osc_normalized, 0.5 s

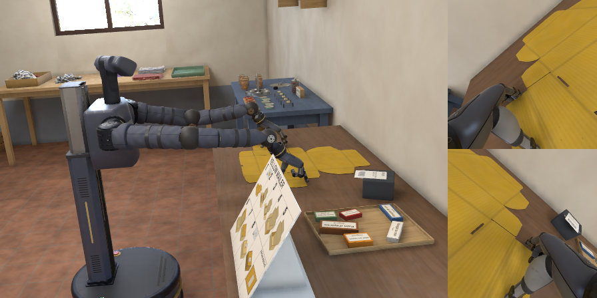R 791 -264 792, -2 0 -100, 100 0 -2, 72, tips 15 -12 123, 15 106 124, 6 44 75, -10 40 66, -21 39 59. L 790 226 795, 0 -2 -100, -100 1 0, 96, tips 15 12 123, 21 -106 124, 4 -108 125, -13 -107 122, -28 -104 102. Base. Camera 444 -2010 1517, 4 95 -31, 100 -6 -6

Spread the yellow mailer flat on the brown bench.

[-0.109, 0.004, 0.002, 0.000, 0.000, 0.000, -0.51, 0.000, 0.000, 0.000, 0.000, 0.000, 0.000, 0.000, 0.000, 0.000, 0.000, 0.000, 0.000, 0.000, 0.000, 0.000, -0.111, 0.004, 0.000, 0.000, 0.000, 0.000, -1.00, 0.000, 0.000, 0.000, 0.000, 0.000, 0.000, 0.000, 0.000, 0.000, 0.000, 0.000, 0.000, 0.000, 0.000, 0.000, 0.000, 0.000, 0.000]
